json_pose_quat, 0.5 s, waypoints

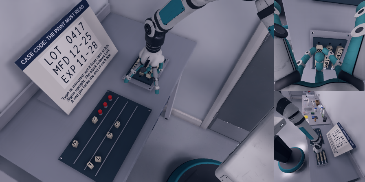R 616 5 61, -2 10 -100, 88 -47 -6, 89, tips 0 -119 127, 112 -36 129, 9 15 147, 13 -17 94, -15 -6 147. Base. Camera 194 454 849, 41 -37 -83, -66 -75 0
{"arm": {"position": [0.616, 0.005, 0.061], "rotation": [0.047, -0.856, -0.514, -0.018], "gripper": 0.089, "thumb": [0.000, -0.119, 0.127], "index": [0.112, -0.036, 0.129], "middle": [0.009, 0.015, 0.147], "ring": [0.013, -0.017, 0.094], "little": [-0.015, -0.006, 0.147]}, "base": [0.000, 0.000, 0.000]}

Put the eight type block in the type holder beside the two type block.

{"arm": {"position": [0.618, -0.002, 0.051], "rotation": [0.045, -0.856, -0.515, -0.017], "gripper": 0.073, "index": [0.112, -0.037, 0.129], "middle": [0.004, 0.010, 0.144], "little": [-0.008, -0.002, 0.144]}}
